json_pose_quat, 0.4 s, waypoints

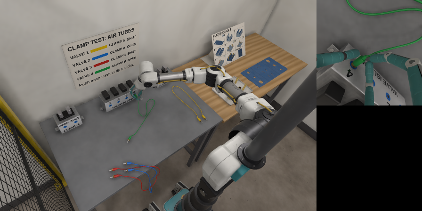R 709 -32 919, 22 8 -97, -34 94 0, 15, tips 0 -26 198, 6 4 199, -7 5 199. Base. Camera -48 444 1955, 47 -42 -78, -59 -81 8
{"arm": {"position": [0.709, -0.032, 0.919], "rotation": [0.117, -0.173, 0.978, 0.019], "gripper": 0.015, "thumb": [0.000, -0.026, 0.198], "index": [0.006, 0.004, 0.199], "middle": [-0.007, 0.005, 0.199]}, "base": [0.000, 0.000, 0.000]}

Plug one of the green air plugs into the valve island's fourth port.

{"arm": {"position": [0.704, -0.032, 0.927], "gripper": 0.017, "thumb": [0.000, -0.028, 0.199], "index": [0.007, 0.004, 0.199], "middle": [-0.007, 0.004, 0.200]}}
